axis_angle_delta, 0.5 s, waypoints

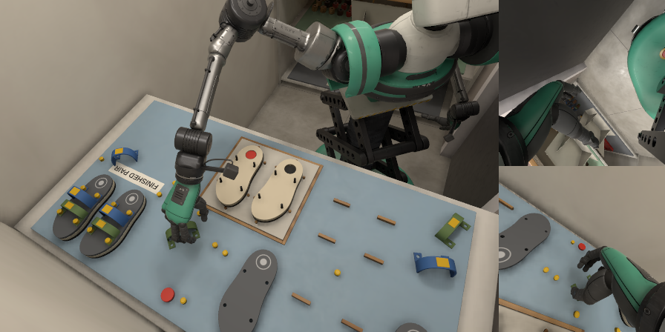R 369 -693 931, 6 4 -100, 72 -69 2, 42, tips 15 18 124, 24 75 125, 6 75 125, -10 41 66, -21 39 59. L 12 275 603, -77 -19 -61, -26 -78 57, 96, tips 15 12 123, 21 -106 124, 4 -106 125, -13 -107 122, -28 -104 102. Base. Camera 705 -572 1596, -58 5 -81, 23 97 -10

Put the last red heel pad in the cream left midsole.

right position: 6.5 -5.6 -0.2; rotation: 0.03 -0.02 -1.00 34.9; gripper: 4.2; thumb: 0.0 0.0 0.0; index: 0.0 0.0 0.0; middle: 0.0 -0.1 -0.1; ring: 0.0 0.0 0.0; little: 0.0 0.0 0.0
left position: 0.0 0.0 0.0
base: 0.0 0.0 0.0
